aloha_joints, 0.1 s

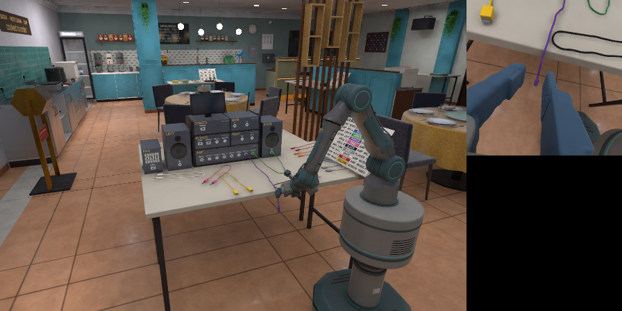R joints -96 31 126 -69 52 -28, 165 440 822, 73 6 -68, 7 -100 -2, 30. Torso joints 65. Base. Camera -1007 956 1511, 91 -20 -36, -21 -98 -1
[-1.680, 0.533, 2.203, -1.205, 0.905, -0.493, 0.34, 0.065, 0.000, 0.000, 0.000]

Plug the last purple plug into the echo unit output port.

[-1.696, 0.588, 2.224, -1.297, 0.913, -0.418, 0.34, 0.065, 0.000, 0.000, 0.000]
